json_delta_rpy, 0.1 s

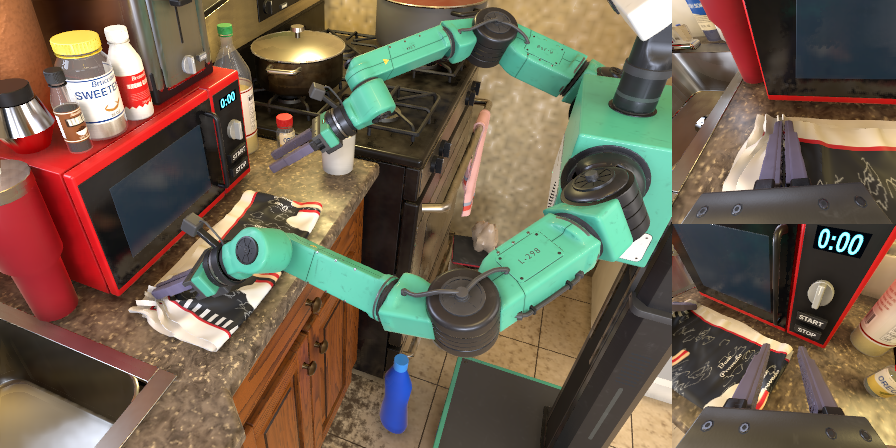R 650 97 103, 76 36 -54, 42 -91 -1, 40. L 698 427 20, 82 15 -56, 18 -98 0, 2. Camera 202 842 622, 31 -72 -62, -92 -39 0

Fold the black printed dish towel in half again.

{"right": {"position": {"x": 4.9, "y": 3.5, "z": -7.4}}, "left": {"position": {"x": -1.4, "y": -0.3, "z": 3.8}}}
